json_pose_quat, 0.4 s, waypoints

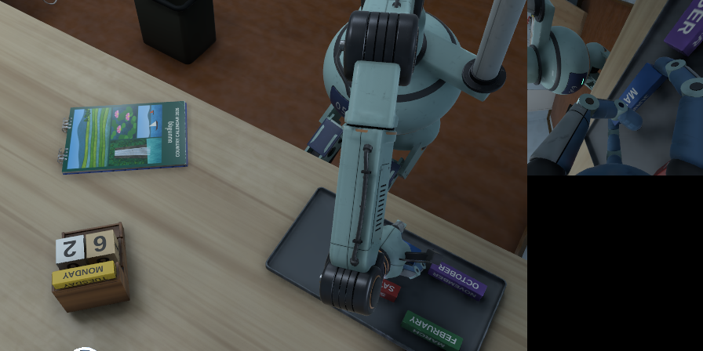R 296 284 49, -82 -9 -56, 56 6 -83, 83, tips 0 23 106, 56 29 148, -56 29 149. Base. Camera 849 446 967, -43 -39 -82, -67 75 0
{"arm": {"position": [0.296, 0.284, 0.049], "rotation": [0.312, -0.591, -0.656, 0.350], "gripper": 0.083, "thumb": [0.000, 0.023, 0.106], "index": [0.056, 0.029, 0.148], "middle": [-0.056, 0.029, 0.149]}, "base": [0.000, 0.000, 0.000]}

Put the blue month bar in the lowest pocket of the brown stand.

{"arm": {"position": [0.297, 0.283, 0.070], "rotation": [0.308, -0.593, -0.656, 0.350], "gripper": 0.068, "thumb": [0.000, 0.023, 0.107], "index": [0.044, 0.027, 0.149], "middle": [-0.043, 0.027, 0.150]}}
